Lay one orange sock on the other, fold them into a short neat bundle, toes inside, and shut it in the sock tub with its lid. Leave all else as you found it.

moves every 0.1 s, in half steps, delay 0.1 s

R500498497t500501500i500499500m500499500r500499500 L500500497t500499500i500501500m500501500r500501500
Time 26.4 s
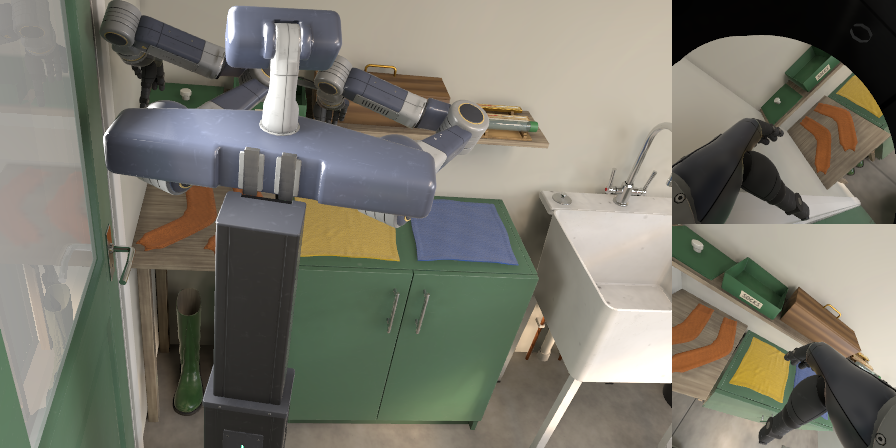C537 R517704608500600500508500600096t515488623i521606624m504606625r487607622l472604602e591670571 L420683591500600500493500400096t515512623i521394624m504394625r487393622l472396602e483656578

R506500503500502500500t500509501i500491501m500491500r500491500l500493504 L508496500503502500500t500491501i500509501m500509500r500509500l500507504
R514502508503504500500t500511501i500487501m500488500r500488500l500491505 L517492502503506500500t500489501i500513501m500512500r500512500l500509505
R514502508503504500500t500515501i500486501m500488500r500488500l501491504 L514494502503506500500t500485501i500514501m500512500r500512500l501509504
Rt500513500i500488500m500488500r500488500l501490504 Lt500487500i500512500m500512500r500512500l501510504
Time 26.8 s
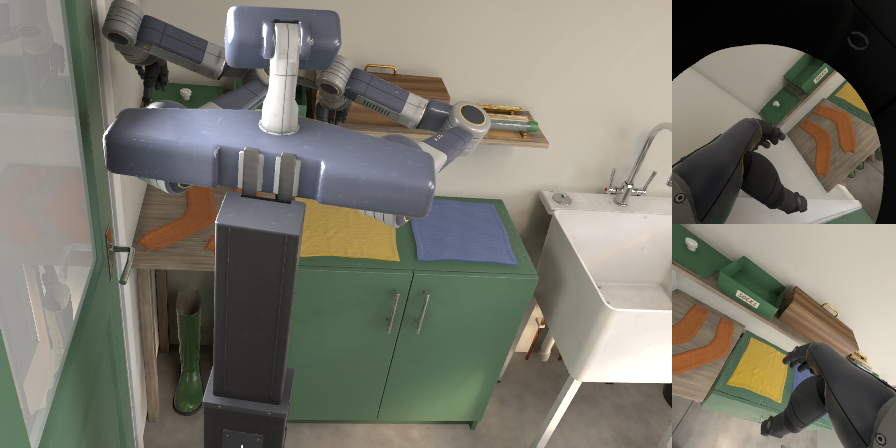C537 R519704609500600501509499600083t515497624i521595625m504597625r487597622l472597606e592671570 L422682592500600501490501401084t515503624i521405625m504403625r488403622l472403606e484656577

R501498499t500513500i500488500m500488500r500488500l500492503 Lt500487500i500512500m500512500r500512500l501508503
Rt500513500i500489500m500488500r500488500l500487502 Lt500487500i500511500m500512500r500512500l500513502
Rt500513500i500488500m500488500r500488500l500487501 Lt500487500i500512500m500512500r500512500l500513501
Rt500511500i500488500m500488500r500488500l500489500 Lt500489500i500512500m500512500r500512500
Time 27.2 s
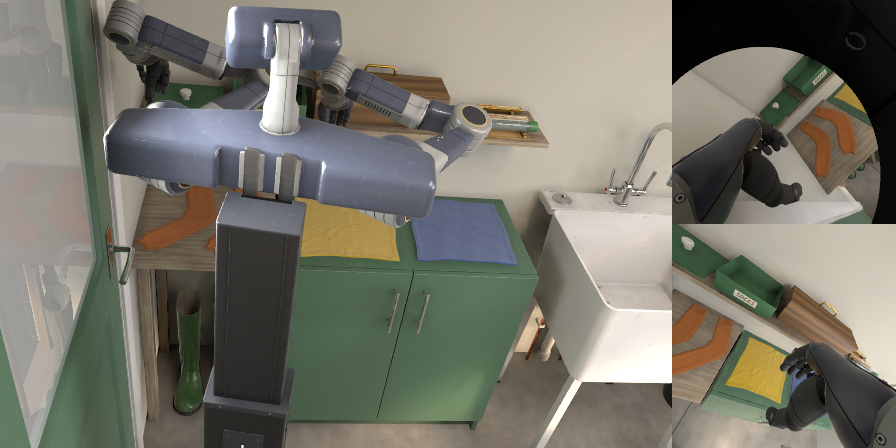C537 R519704610500600501510499599053t515513624i521580626m504583625r488583622l473584610e593671570 L422682592500600502489502401054t515487624i521420626m504418625r488417622l473416610e485656576

Rt500508500i500495500m500490500r500493500l500492499 Lt500492500i500505500m500510500r500510500l500508499
R498498496t500502500i500496500m500495500r500495500l500497500 L500498494t500498500i500504500m500505500r500505500l500503500
Rt500502500m500497500r500497500l500497500 Lt500498500m500503500r500503500l500504500
Rt500503499i500495499 Lt500497499i500505499
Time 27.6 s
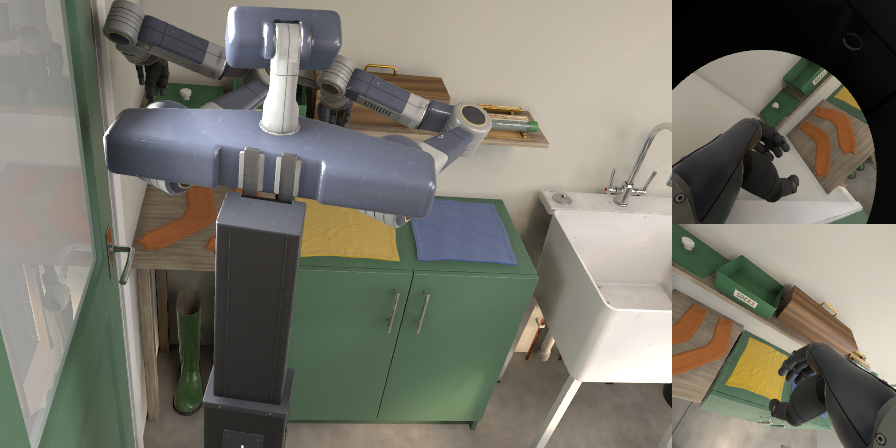C537 R519704610500600501510499600035t515522624i521572626m504572625r488573622l472575609e592671570 L422682592500600502489502401035t515478624i521428626m504428625r488428622l473425609e484656576

Rt501513497i500492498m500496499 Lt501488497i500508498m500504499
Rt500504499i500497499m500498499 Lt500496499i500503499m500501499
Rt500498501i500503501m500501500 Lt500502501i500497501m500499500
R500504497m500502501 L500502497m500498501
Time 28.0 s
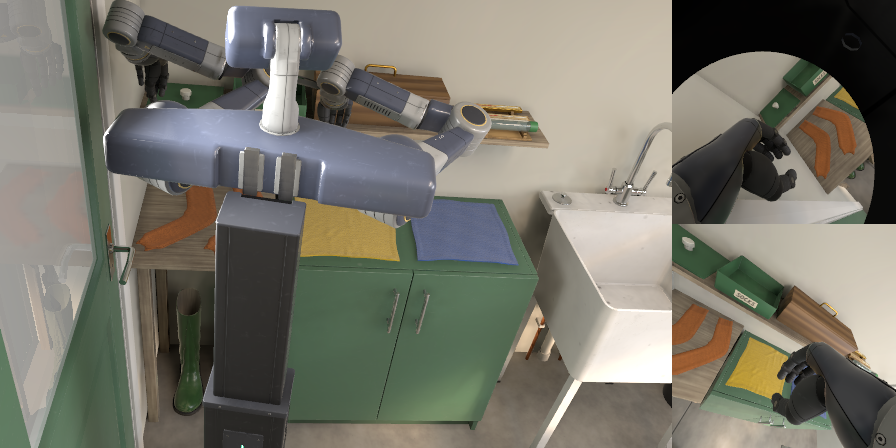C537 R519704610500600501510499600023t516529623i521566624m504569625r488571622l472573610e592671570 L422682592500600502489502401024t516471623i521434624m504431625r488429622l473427610e484656577

R500510497e501510499 L500510497e504508496
R500516497e500518500 L500518497e504516496
R500522497e500526500 L500524497e501526499
R500530497e500534500 L498530496e500534500
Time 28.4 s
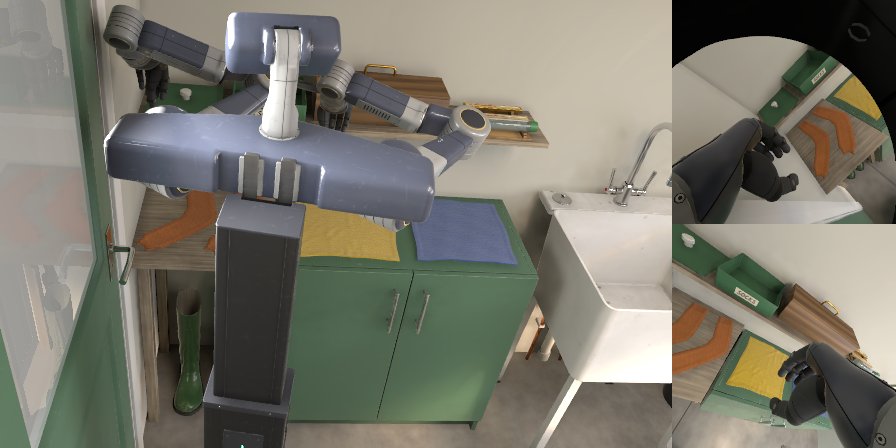C537 R519707609500600501510499599032t515524624i521570626m504571626r488571622l472573610e593673570 L422685592500600502489502401032t515476624i521430626m504429626r488429622l473427610e485658576

R500538497e500540500 L498538496e500542500
R500542497e500544500 L499542499e500546500
R500548497e500548500 L499548499e501548501
R500552497e500550500 L500552497e503548500
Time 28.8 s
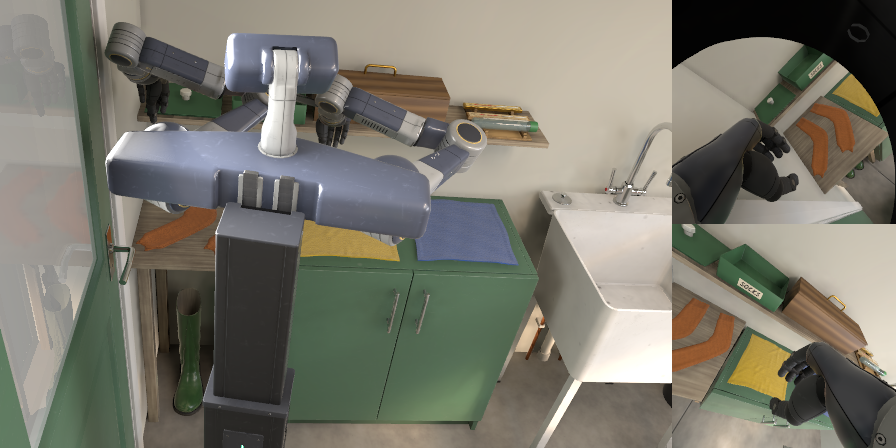C537 R519717609500600501510499599032t515524624i521570626m504571626r488571622l472573610e593681569 L422695592500600502489502401032t515476624i521429626m504429626r488429622l473427610e485666576

R499548499e500546500 L500548497e503546500
R499540499e499542501 L500540497e501544501
R498536496e499540501 L498538496e501540501
R498536496e500538500 L498536496e500538500
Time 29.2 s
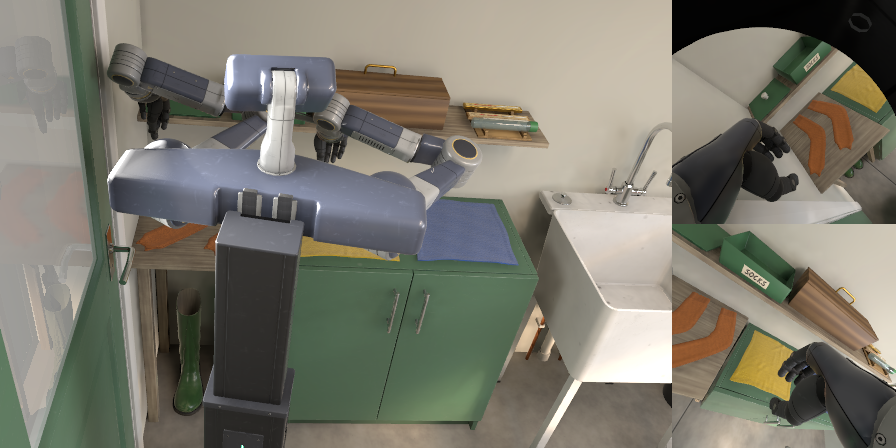C537 R519727610500600501510499599032t515524624i521570626m504571626r488571622l472573610e593692570 L422705592500600502489502401032t515476624i521429626m504429626r488429622l473427610e485676576

R500534497e500538500 L500534497e501538499
R500536497e500540500 L500536497e501540499
R500540497e500542500 L500540497e500544500
R499544499e500544500 L499542499e500546500
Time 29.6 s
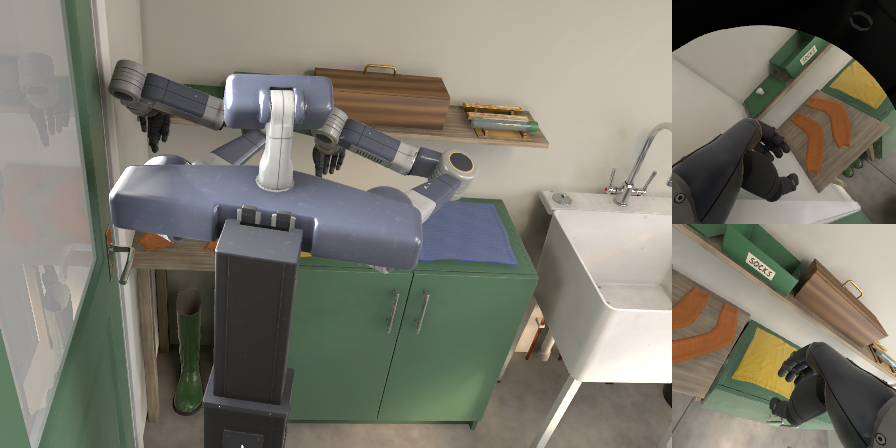C537 R519734609500600501510499599032t515524624i521570626m504571626r488571622l472573610e593700570 L422712591500600502489502401032t515476624i521429626m504429626r488429622l473427610e485685576

R499540499e500542500 L499540499e500544500
R500540497e500544500 L500542497e500544500
R500538497e500542500 L498540496e500542500
R500540497e500542500 L498540496e500544500
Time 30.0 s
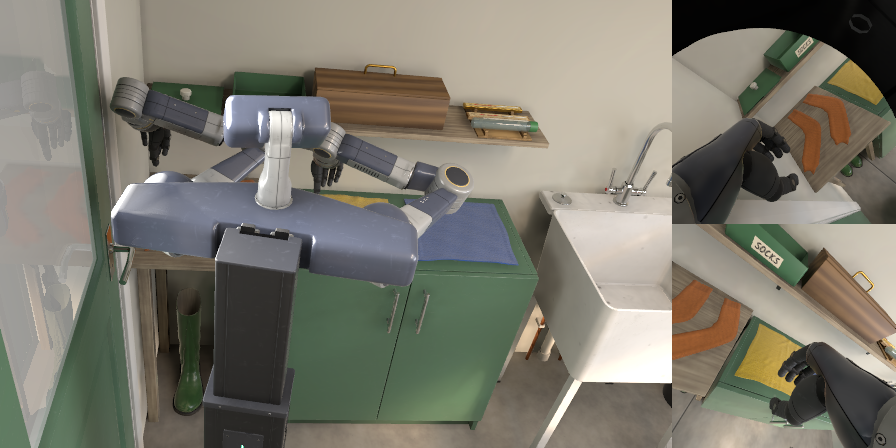C537 R519745609500600501510499600032t515524624i521570626m504571626r488571622l472573610e593710569 L422723591500600502489502401032t515476624i521429626m504429626r488429622l473427610e485695576

R500544497e500544500 L500542497e503546500
R499542499e499544501 L500542497e503544500
R499538499e499540501 L499538499e501540499
R500538497e500542500 L499540499e500542500
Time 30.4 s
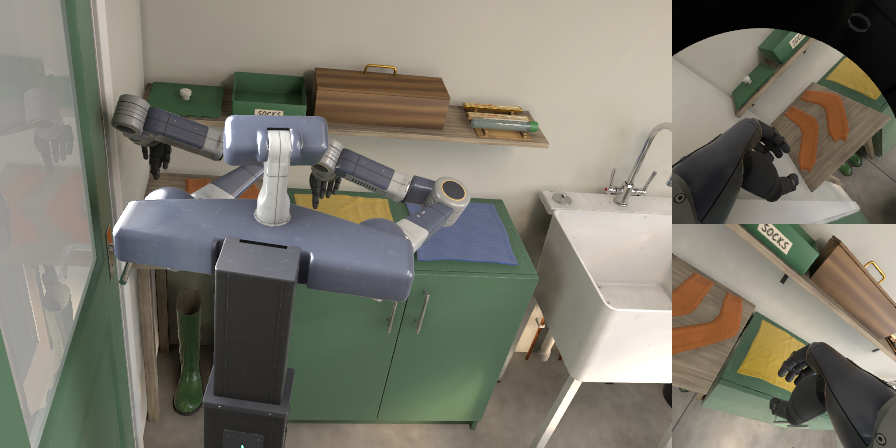C537 R519755610500600501510499599032t515524624i521570626m504571626r488571622l472573610e593719570 L422733591500600502489502401032t515476624i521429626m504429626r488429622l473427610e485704576

R500540497e500544500 L500542497e501546501
R500540497e500542500 L500540497e501544501
R500540497e500540500 L500538497e501540499
R500540497e500542500 L500540497e501542499
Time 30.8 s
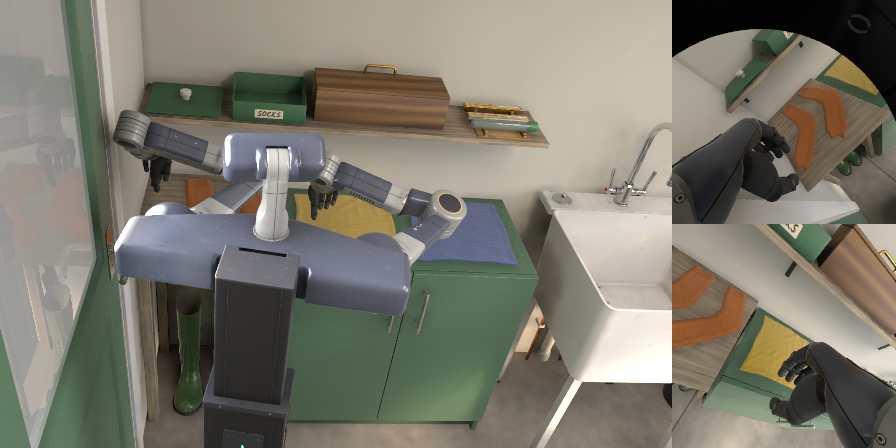C537 R519764609500600501510499600032t515524624i521570626m504571626r488571622l472573610e593728569 L422742591500600502489502401032t515476624i521429626m504429626r488429622l473427610e485713576

R499540499e499542501 L500540497e500544500
R499540499e499544501 L499542499e501544501
R500540497e500542500 L499540499e500542500
R500540497e500542500 L500540497e500542500
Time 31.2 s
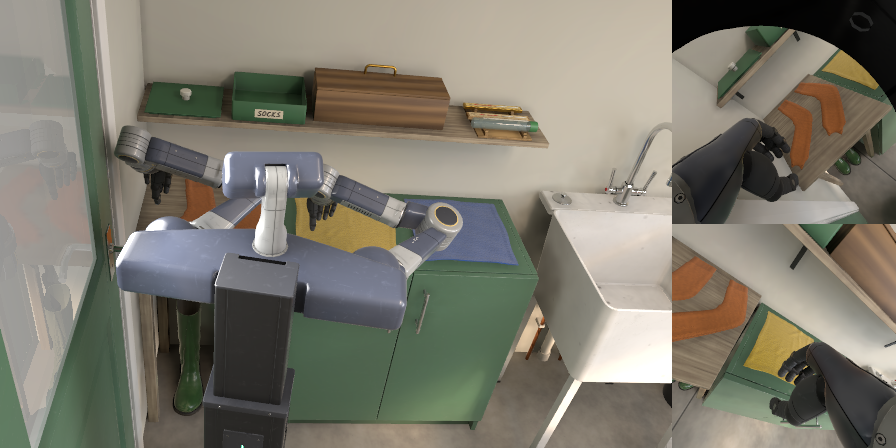C537 R519773609500600501510499599032t515524624i521570626m504571626r488571622l472573610e593738570 L422751592500600502489502401032t515476624i521429626m504429626r488429622l473427610e485722576

R500536497e500538500 L500536497e500540500
R499536499e499538501 L500536497e501540499
R499540499e500542500 L498540496e501542499
R500542497e500544500 L499542499e500544500
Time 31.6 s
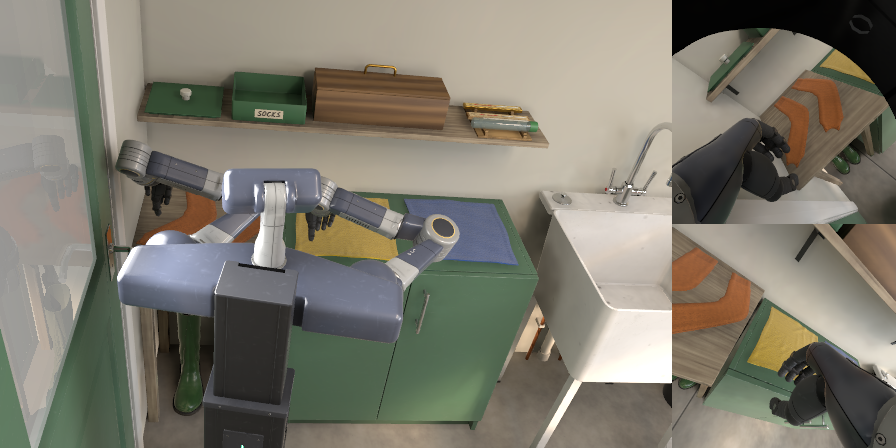C537 R519782609500600501510499599032t515524624i521570626m504571626r488571622l472573610e593746570 L422760591500600502489502401032t515476624i521429626m504429626r488429622l473427610e485731576

R500538497e500542500 L499538499e500542500
R499530499e499538501 L500532497e500540500
R499524499e499530501 L500524497e500532500
R500518497e500522500 L500518497e500522500
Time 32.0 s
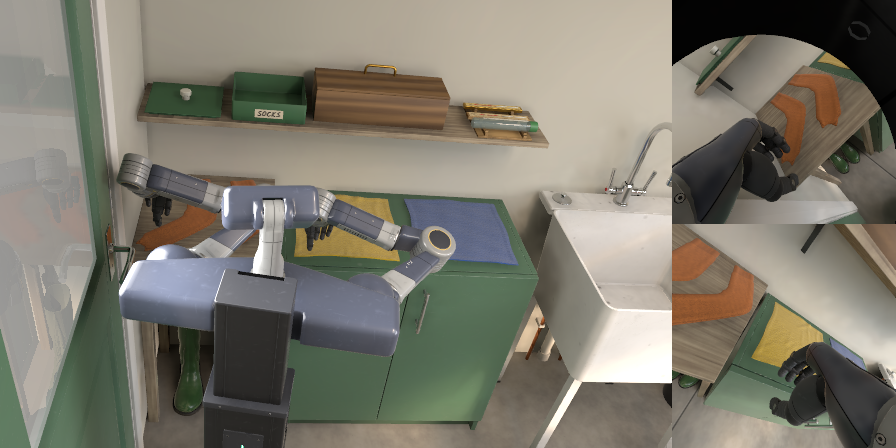C537 R519790609500600501510499600032t515524624i521570626m504571626r488571622l472573610e593755570 L422768591500600502489502401032t515476624i521429626m504429626r488429622l473427610e485740576

R500512497 L500512497e500514500
hold
hold
hold
hold
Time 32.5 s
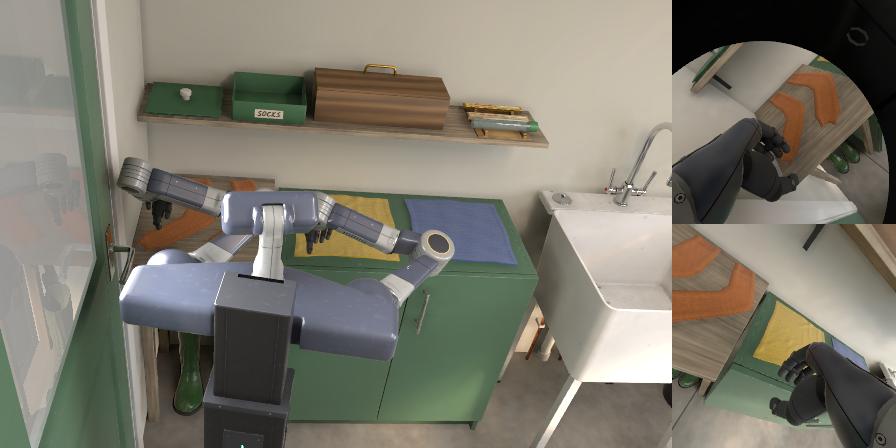C537 R519792609500600501510499600032t515524624i521570626m504571626r488571622l472573610e592758570 L422770591500600502489502401032t515476624i521429626m504429626r488429622l473427610e485743576

B501497505
B503489519
B505480536
R506500500 B507473548
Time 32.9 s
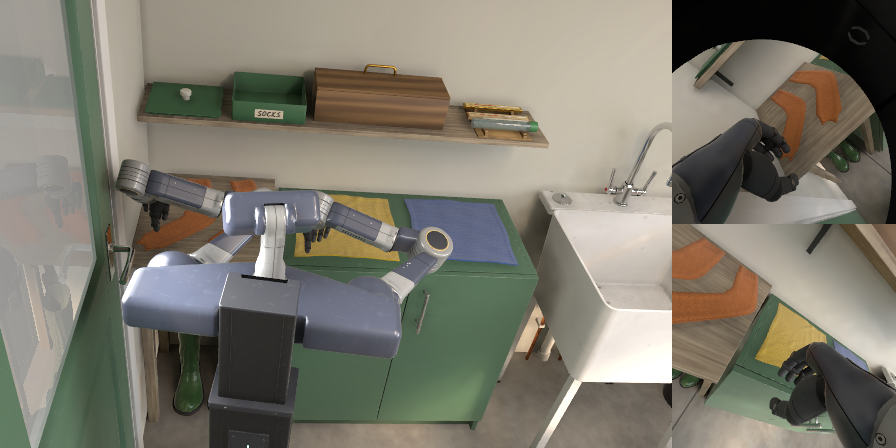C537 R518792610500600501507499600032t515524624i521570626m504571626r488571622l472573610e593758572 L421770590501600502492502400032t515476624i521429626m504429626r488429622l473427610e485743576

B508471550
B506475543
B504485527
B502495510
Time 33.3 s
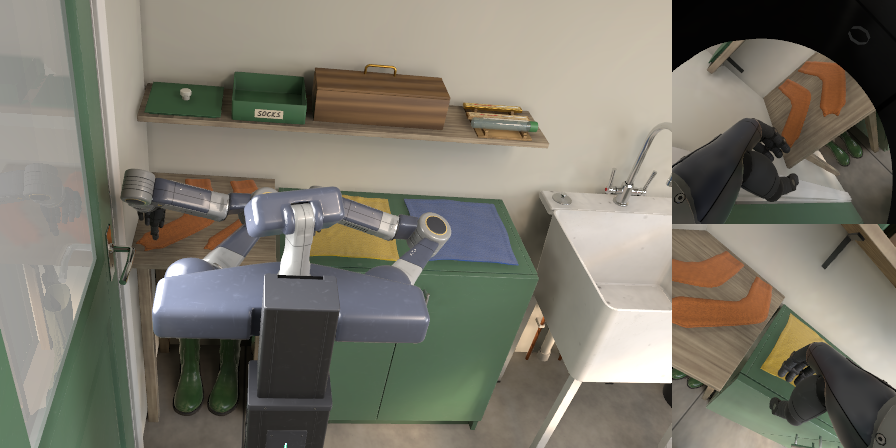C537 R514792616499600501492499600032t515524624i521571626m504571626r488571622l472573610e592758588 L422770581500600501507501400032t515476625i521429626m504429626r488429622l473427610e485743576

L491502495 B500500502
B500500502
B500498504
B501496506
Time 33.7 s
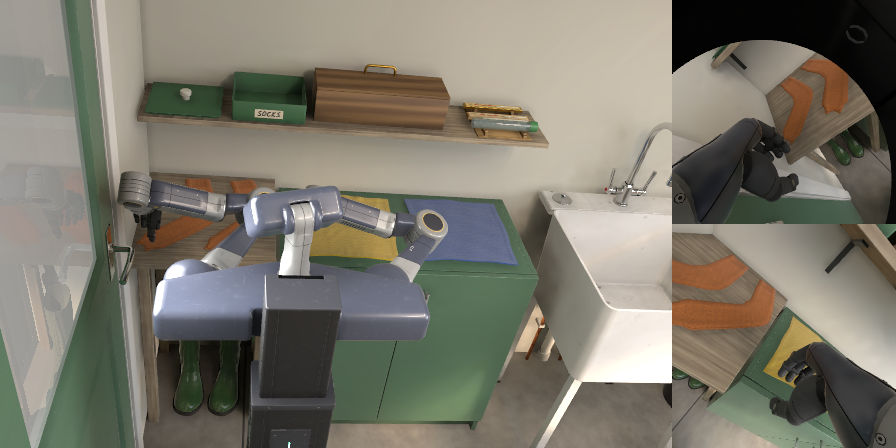C537 R512792615500600501491499600032t515524624i521571626m504571626r488571622l472573610e591758590 L420770579500600502509502400032t515476625i521429626m504429626r488429622l473427610e484743576

B501495508
B501494509
B501494510
B502494512
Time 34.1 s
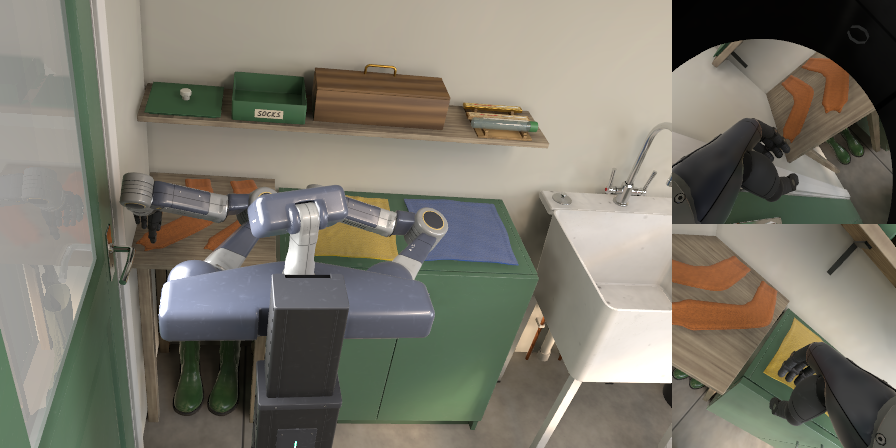C537 R511792616500600501488499599032t515524624i521571626m504571626r488571622l472573610e591758593 L420770578500600502511502401032t515476625i521429626m504429626r488429622l473427610e485743576

B502493513
B502492514
B502491515
B502491516
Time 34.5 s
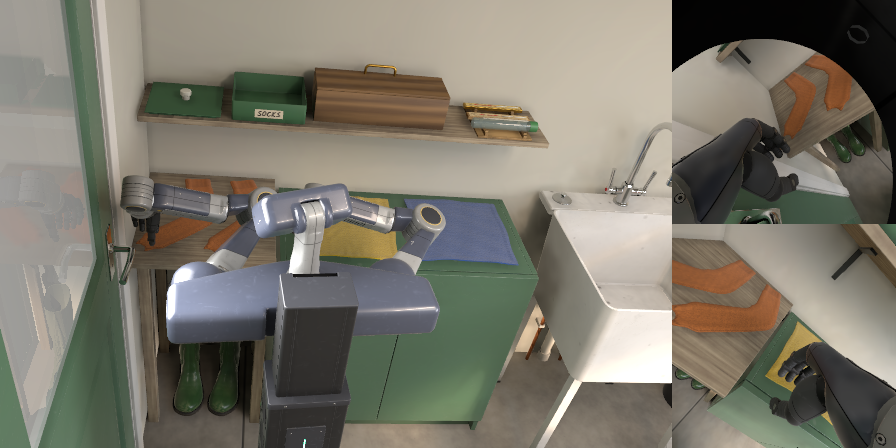C537 R509792618500600501484499599032t515524624i521571626m504571626r488571622l472573610e590758597 L420770575500600502515502401032t515476624i521429626m504429626r488429622l473427610e484743577

B502491516
B503491517
B503490517
B502490517
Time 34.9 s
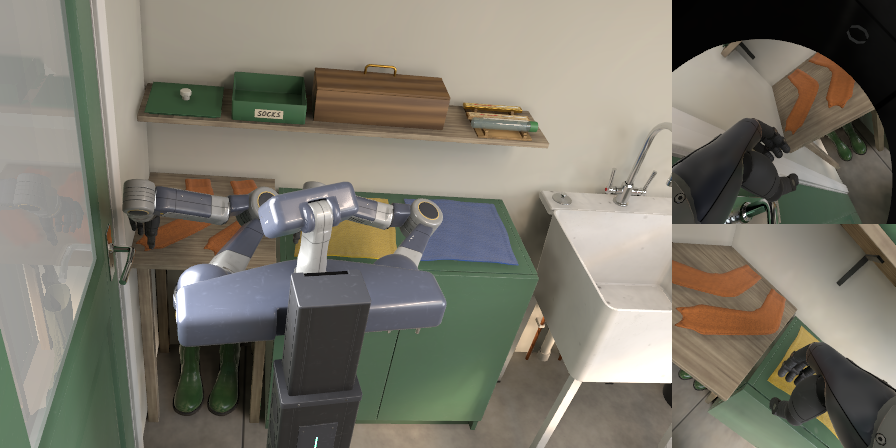C537 R507792619500600501480499598032t515524624i521571626m504571626r488571622l472573610e589758603 L420770572500600502520502402032t515476625i521429626m504429626r488429622l473427610e484743577

B502490517
B502491517
B502491516
B502491516
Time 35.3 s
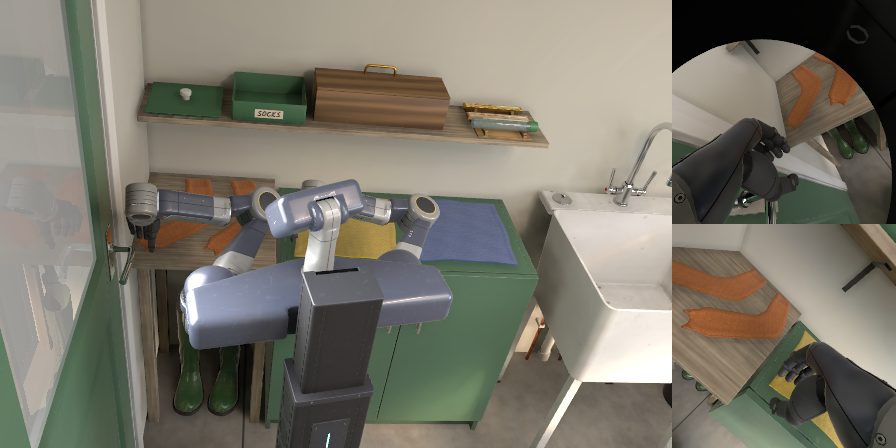C537 R505792620500600501474499597032t515524624i521571626m504571626r488571622l472573610e588758608 L421770569500600502525502403032t515476625i521429626m504429626r488429622l473427610e484743577

B502491516
B502492514
B502492513
B502493512
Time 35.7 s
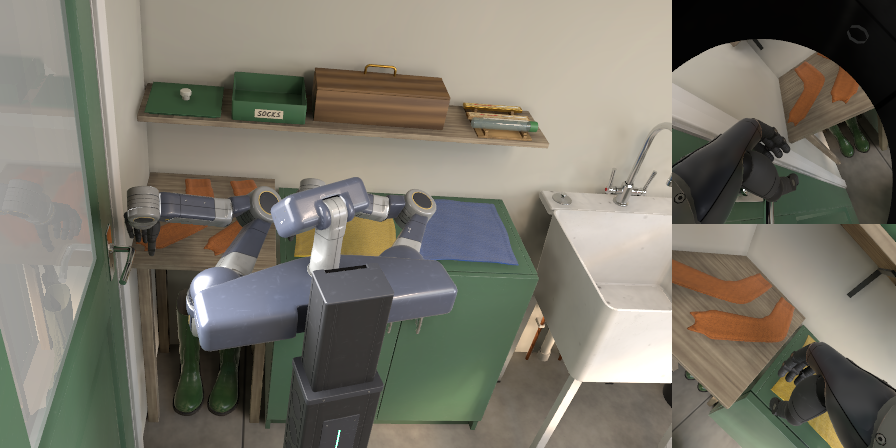C537 R503792621499600501470499595032t515524624i521571626m504571626r488571622l472573610e586758613 L421770566500600502530502405032t515476625i521429626m504429626r488429622l473427610e484743577

B502494511
B501495510
B501495509
B501496507
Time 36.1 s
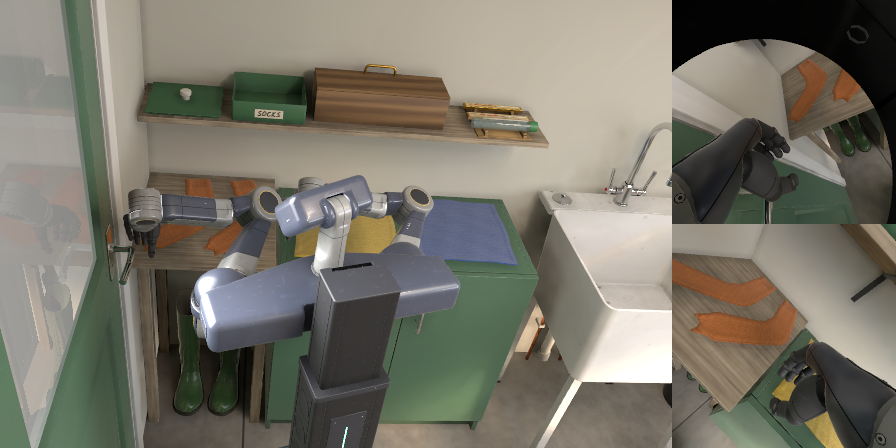C537 R501792622499600501467499594032t515524624i521571626m504571626r488571622l472573610e585758617 L421770564500600502533502405032t515476625i521429626m504429626r488429622l473427610e484743577

B501497505
B500498503
hold
hold
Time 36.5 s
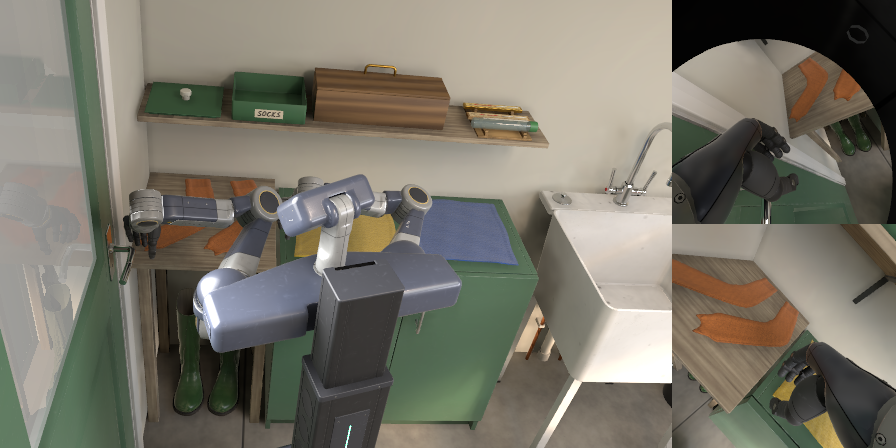C537 R501792622499600501465499594032t515524624i521571626m504571626r488571622l472573610e584758619 L421770563500600502534502406032t515476624i521429626m504429626r488429622l473427610e484743577

B500500501
hold
B501499502
B501498502
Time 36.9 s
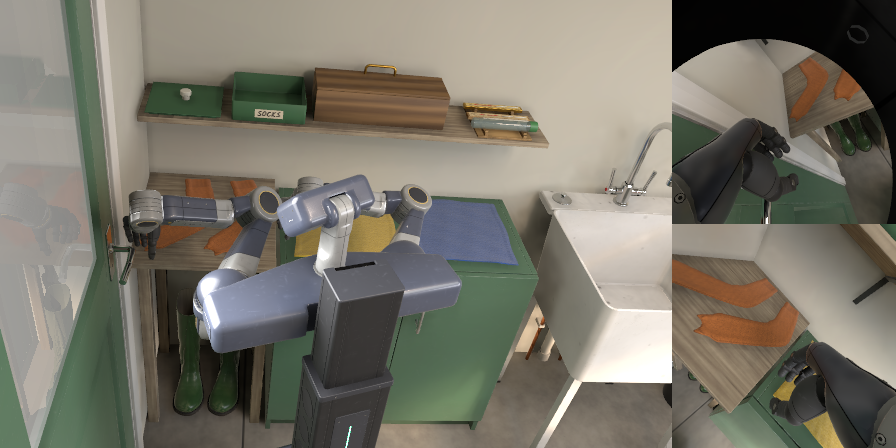C537 R500792622499600501465499594032t515524624i521570626m504571626r488571622l472573610e584758619 L421770563500600502534502406032t515476625i521429626m504429626r488429622l473427610e484743577

B500498503
B500498504
B501498504
B501497504
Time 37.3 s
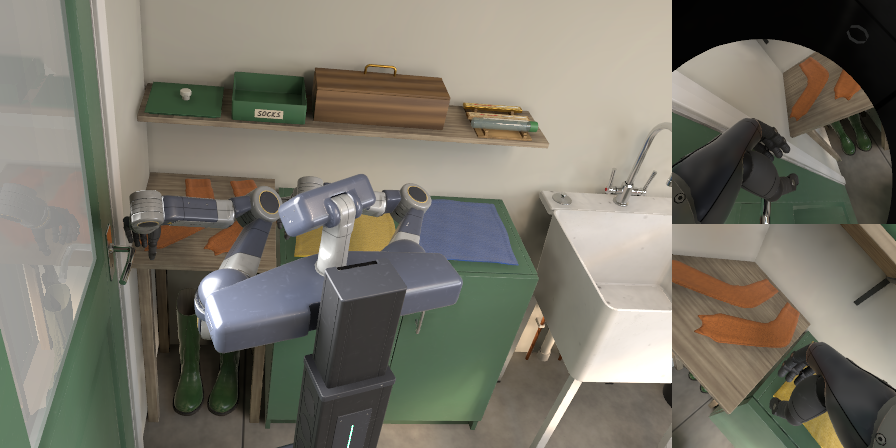C537 R500792622499600501464499593032t515524624i521570626m504571626r488571622l472573610e583758620 L422770562500600502535502407032t515476625i521429626m504429626r488429622l473427610e484743577

B500497505
B500497506
B501497506
B501496506
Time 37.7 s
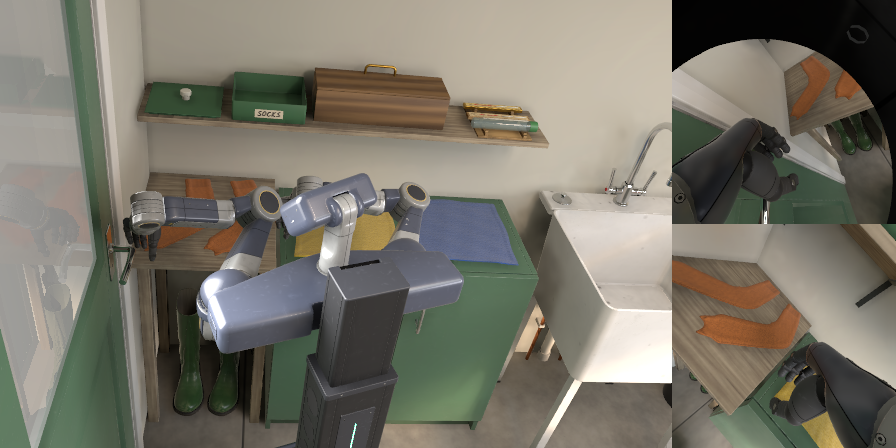C537 R499792622499600501462499593032t515524624i521570626m504571626r488571622l472573610e583758621 L422770561500600502537502407032t515476624i521429626m504429626r488429622l473427610e484743577

B501496507
B501496507
B501496507
B501496508
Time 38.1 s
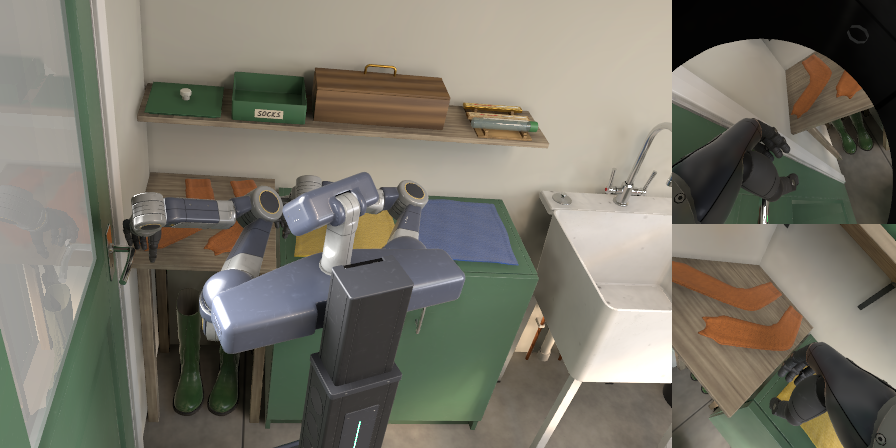C537 R499792623499600501461499592032t515524624i521570626m504571626r488571622l472573610e582758623 L422770560500600502539502408032t515476624i521429626m504429626r488429622l473427610e484743577

B501496508
B501495508
B501495508
B501495509
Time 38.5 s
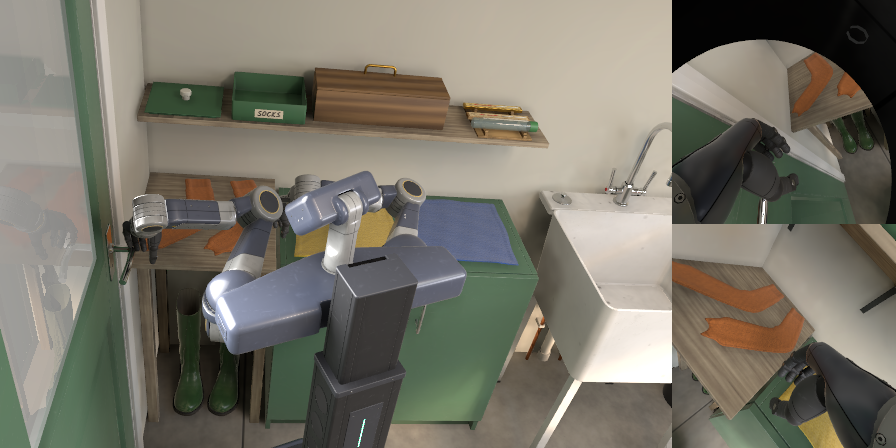C537 R497792623499600501458499591032t515524624i521571626m504571626r488571622l472573610e581758626 L423770559500600502541502409032t515476625i521429626m504429626r488429622l473427610e484743577

B501495509
B501495509
B502495509
B502495509
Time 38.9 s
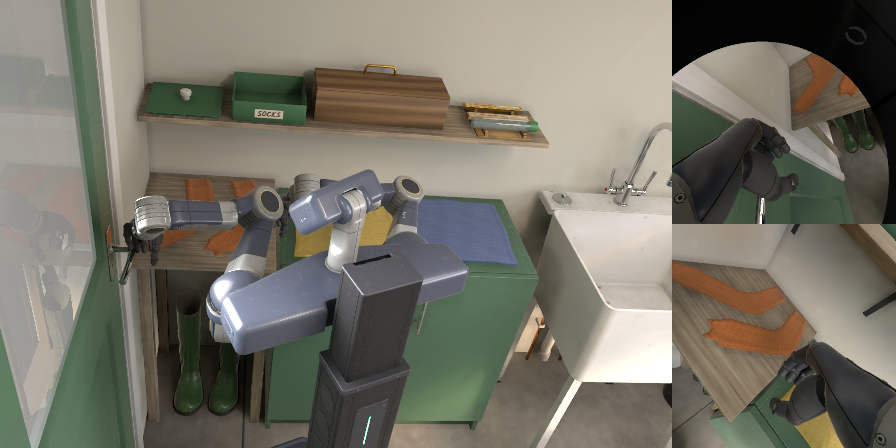C537 R496792624499600501456499590032t515524624i521570626m504571626r488571622l472573610e579758628 L423770557499600502543502410032t515476625i521429626m504429626r488429622l473427610e484743577

B501495509
Lr499500500 B501495508
B501496508
Lr499500500 B501496508
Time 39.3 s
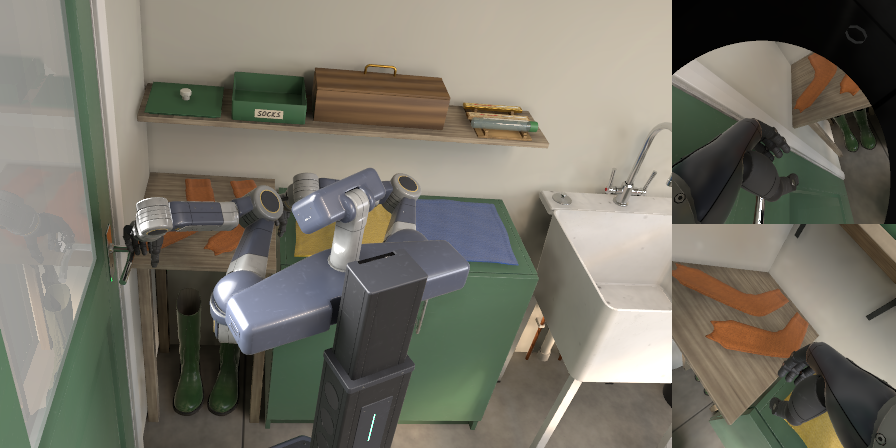C537 R495792624499600501453499588032t515524624i521571626m504571626r488571622l472573610e578758631 L424770555499600502546502411032t515477625i521429626m504429626r488430622l473427610e484743577

B501495508
B501495508
Lr499499500 B501496508
B501496507
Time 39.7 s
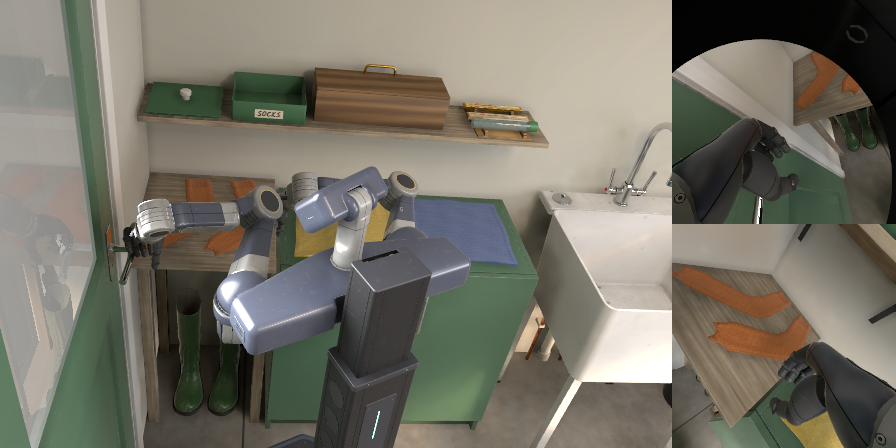C537 R493792624499600501451499587032t515524624i521571626m504571626r488571622l472573610e576758633 L424770554499600501548502412032t515477625i521429626m504429626r487430621l473427610e484743577

B501496506
B501496506
B501497506
B500497506
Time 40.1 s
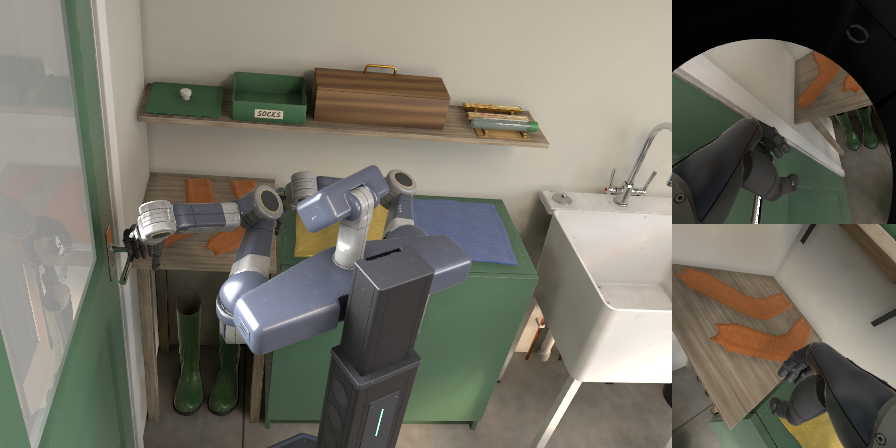C537 R492792625499600501449499586032t515524624i521570626m504571626r488571622l472573610e575758635 L425770553499600501550502413032t515477625i521429626m504429626r487429621l473427610e484743577

Lr500499500 B500497505
B501497505
Lr501500500 B501498504
B500498503
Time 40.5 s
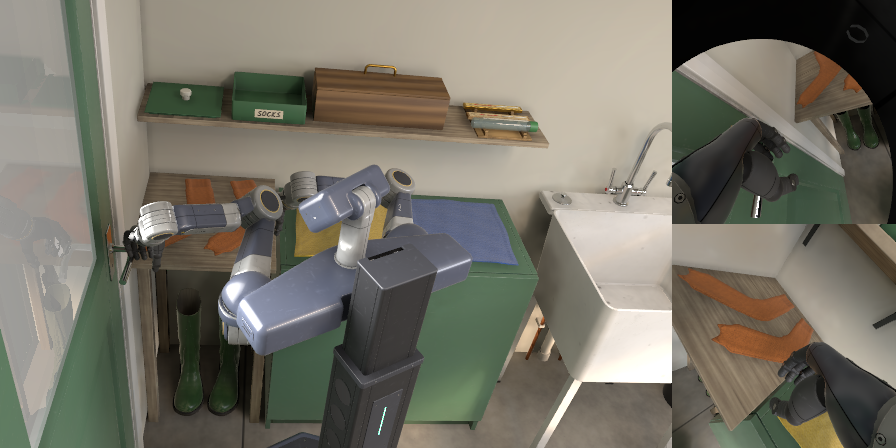C537 R492792625499600501448499585032t515524624i521571626m504571626r488571622l472573610e574758637 L425770552499600502551502414032t515477625i521429626m504429626r487428621l473427610e484743577

B500498503
B501499503
B501499502
hold
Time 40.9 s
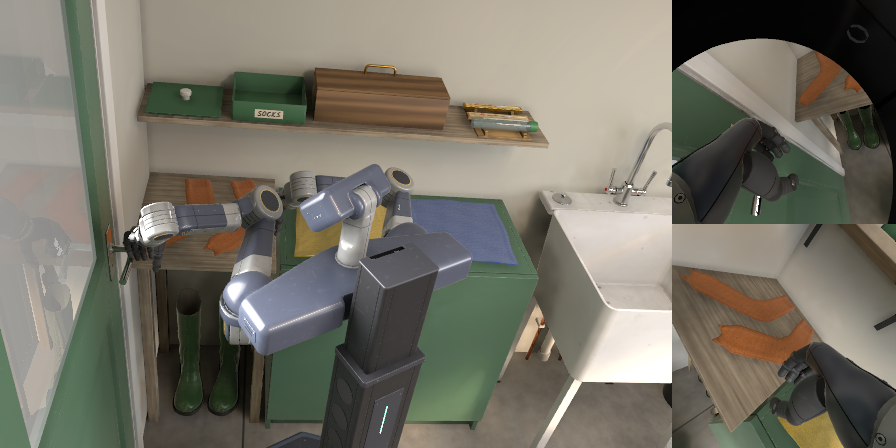C537 R491792625499600501447499585032t515524624i521571626m504571626r488571622l472573610e573758638 L425770551499600502552502415032t515477625i521429626m504429626r488429621l473427610e484743577

hold
B500498504
Ll500500499 B502491517
L501500499 B505481534
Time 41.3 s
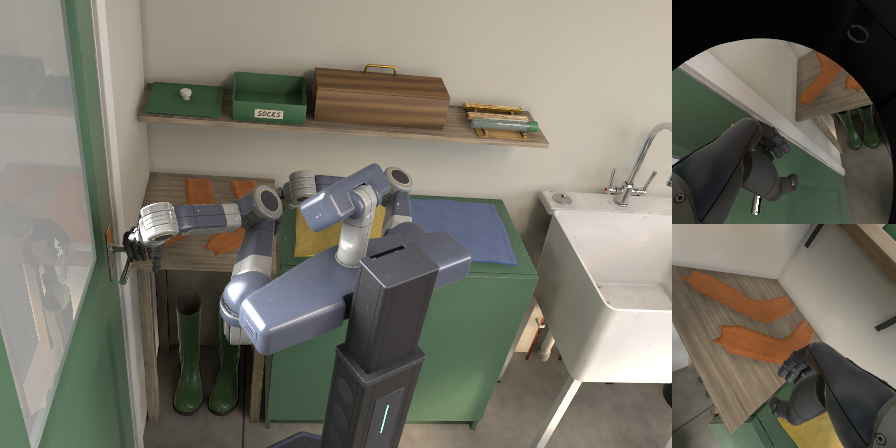C537 R490792625499600501446499584032t515524624i521571626m504571626r488571622l472573610e573758638 L425770550499600502553502415032t515477625i521429626m504429626r488429621l473426609e484743577

B507472548
Ll500502500 B509467558
B510464563
B510465563
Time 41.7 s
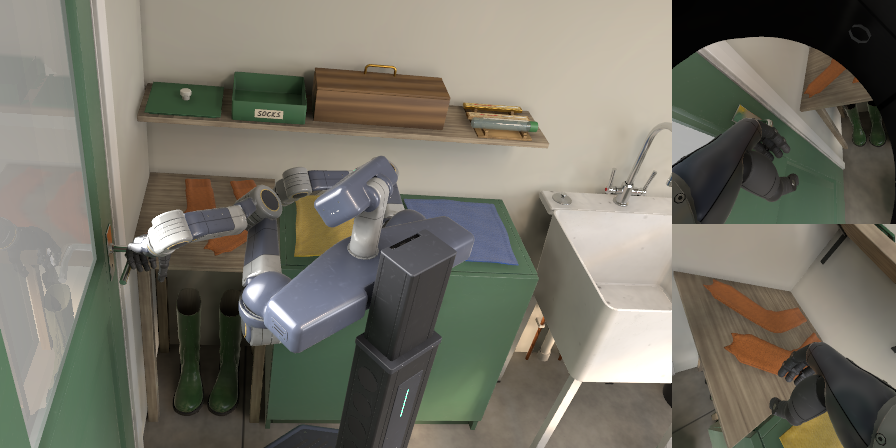C537 R483792626499600501434499575032t515524624i521571626m504571626r488571622l472573610e564759650 L430770542499600501566502425032t515477625i521429626m504429626r488429621l472427609e484744577

B509469557
B507475545
B505483530
B502493514
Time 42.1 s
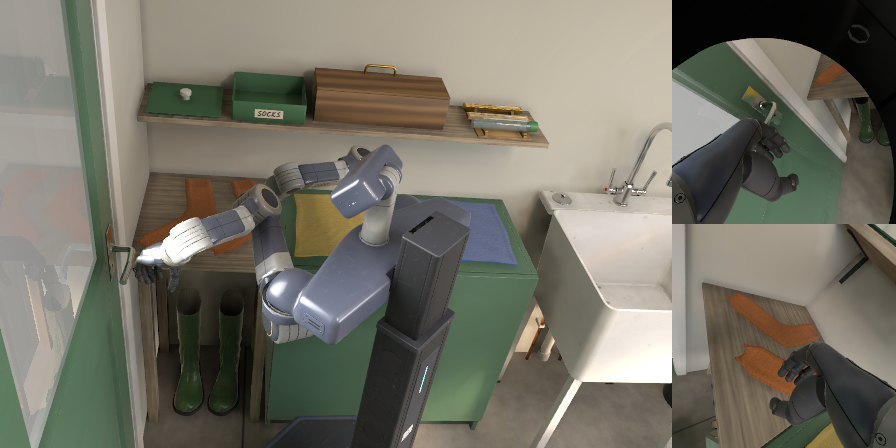C537 R475792625499600500423499563032t515524624i521571626m504571626r488571622l472573610e550758663 L436770535499600501577502436032t515477625i521429626m504429626r488429621l472427609e483743578

hold
hold
hold
hold
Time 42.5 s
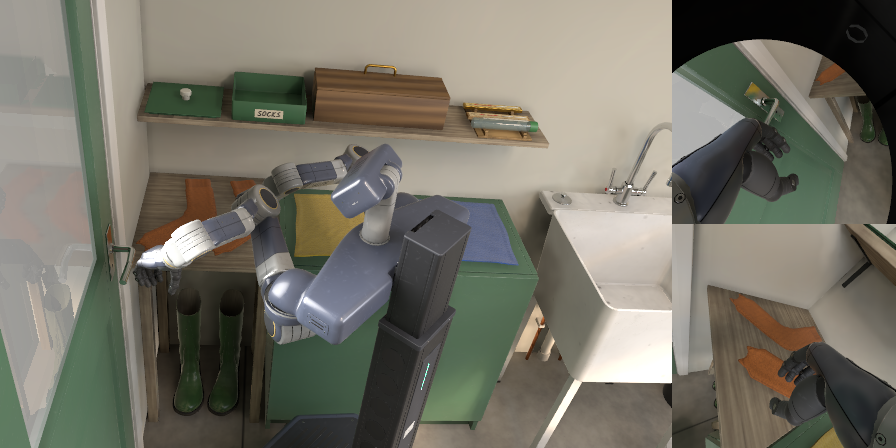C537 R474792624499600501422499562032t515524624i521571626m504571626r488571622l472573610e547758664 L436770533499600501578502437032t515477625i521429626m504429626r488429621l472427609e483743577

hold
hold
hold
R500500511501504501500
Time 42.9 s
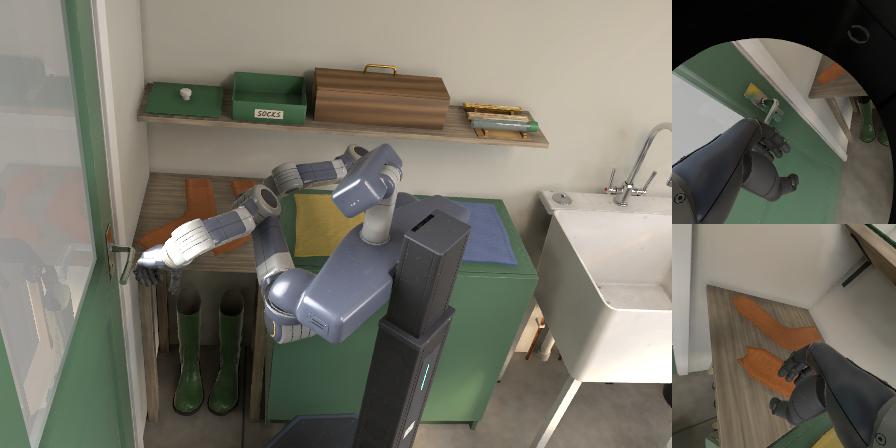C537 R474792625499600500422499562032t515524624i521571626m504571626r488571622l472573610e547758664 L436770533499600501578502437032t515477625i521429626m504429626r488429621l472427609e483743577

R498504531501506501500 L503500500
R495510558501512501500 L505504513500504500500
R493512578503516503500 L508510529499510501500
R493514589504520504500e536510512 L512518555499518501500
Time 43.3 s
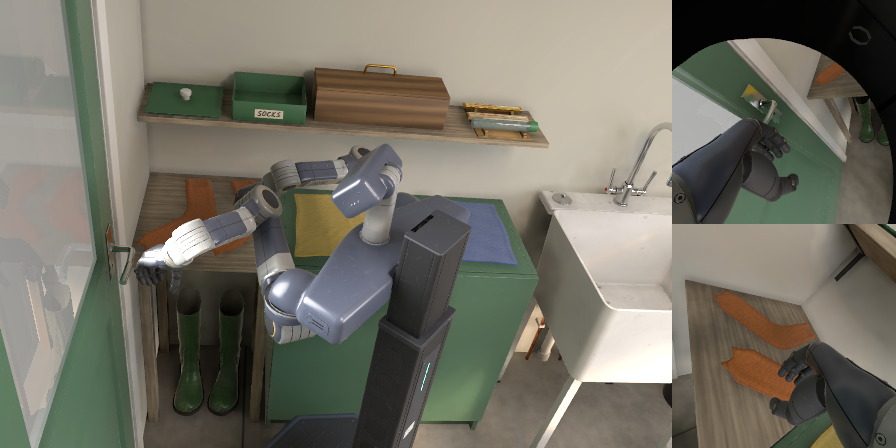C537 R473793632498600501425498566032t515524625i521571626m504571626r488571622l472573610e551760666 L437771534499600501577502436032t515477625i521429626m504429626r488429621l472427609e484744578

R492516594504520504500e534508510 L518526574499526501500
R492514596504520504500e529510508 L521530586497530503500e582528527
R490514595506522505500e521512506 L520532590497530503500e587524521
R492514594506522505500e514512502 L521532591499530501500e574532515
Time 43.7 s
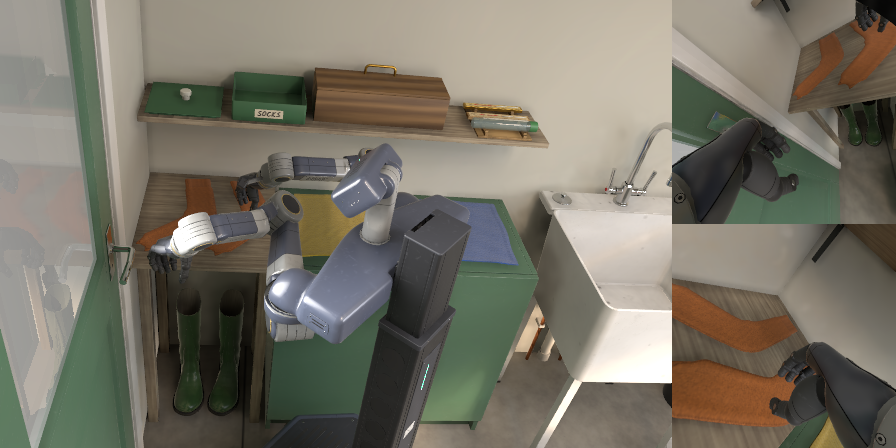C537 R471797653496600504436494577032t515524625i521571626m504571626r488571622l472573610e558762668 L440776550498600499564501423032t515477625i521429626m504429626r488429621l472427609e497750583

R490514595506520503500e509510503 L520532590499532501500e570522508
R489514594506520503500e503510500 L520532590500532503500e568516504
R490516592506520503500e497510500 L520532590500530503500e564510499
R490516592507520504500e491508497 L520532590499530504500e558510497
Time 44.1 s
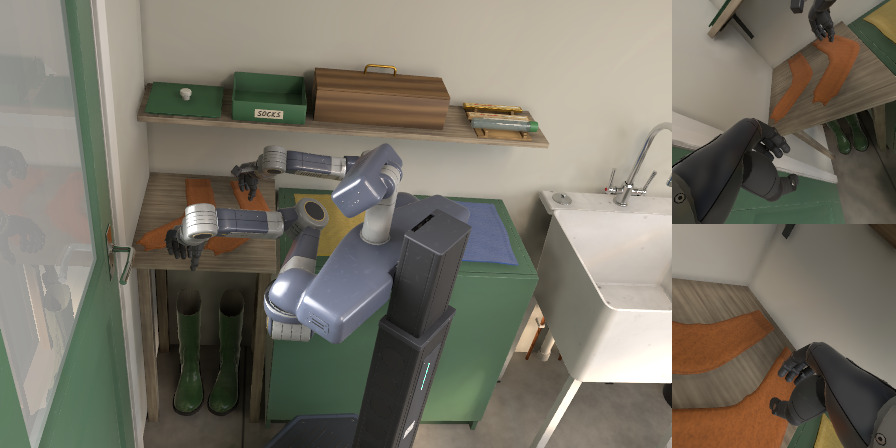C537 R468801678495599509451489587032t515524625i521571626m504571626r488571622l472573610e560764668 L445784573496600498541500409032t515477625i521429626m504429626r488429621l472427609e514755585

R489514591507520504500e486508498 L520532590499532504500e548508496
R489512588506520503500e479508496 L520532590500532503500e534508496
R488510582506518503500e476506494 L518532589502530504500e523512496
R491508560506514503500e479504494 L520532587502530504500e516518498
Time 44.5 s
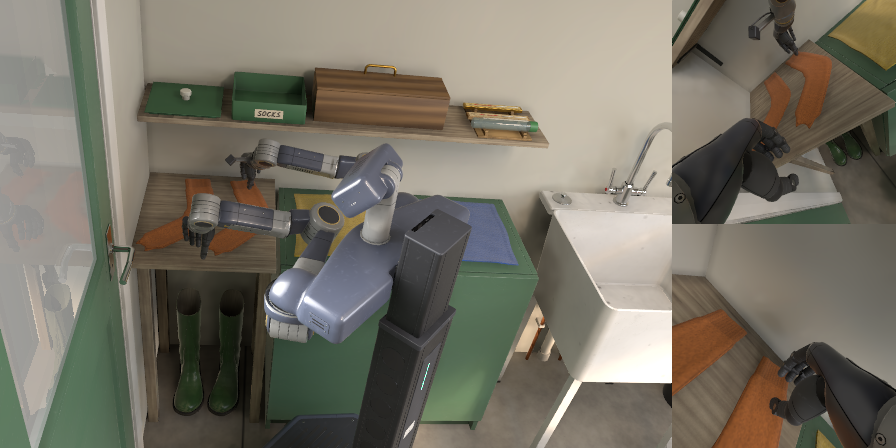C537 R466804699495599514465485593032t515524625i521571626m504571626r488571622l472573610e558766668 L449792594493600498518500402032t515477625i521429626m504429626r488429621l472427609e524757584

R495506534504510501500 L521532588500532503500e508518500
R498500514 L521532588500532503500
L518532589502530504500
L517530584502530504500
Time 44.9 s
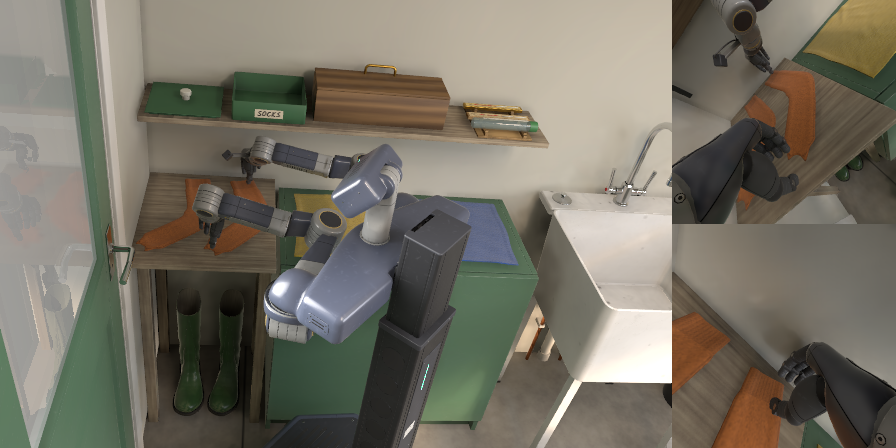C537 R465806707495599516471483594032t515524625i521571626m504571626r488571622l472573610e554767667 L453799615490600500494499400032t515477625i521429626m504429626r488429621l472427609e527761584

L515528577502528504500
L512520558503520503500
L507512534501512501500
L502504513501506501500
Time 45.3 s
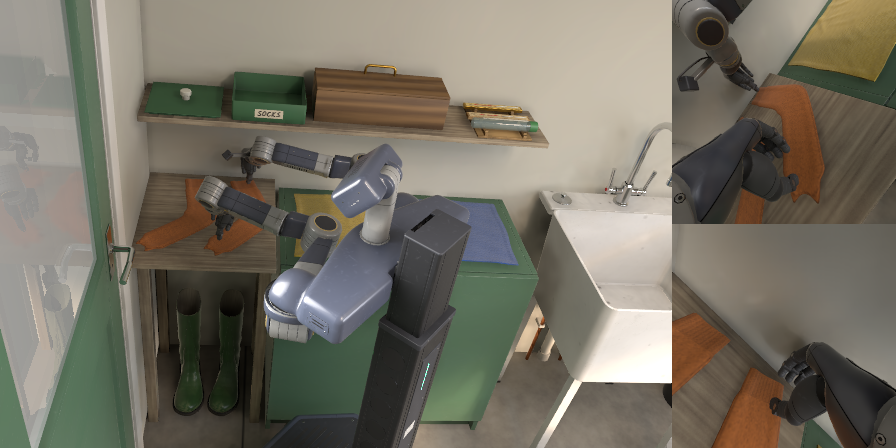C537 R465806707495599516471483594032t515524625i521571626m504571626r488571622l472573610e554767667 L456805630488599502477499403032t515477625i521429626m504429626r488429621l472427609e525765585

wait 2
L500498497
hold
L499498499
R500498497
